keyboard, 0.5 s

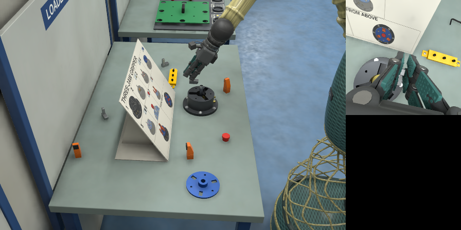R 70 814 1264, -50 87 3, 6 0 100, 9. Base. Camera 944, 0 63 77, 100 0 0

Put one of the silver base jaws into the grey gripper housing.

> a1 f11 s39 x9
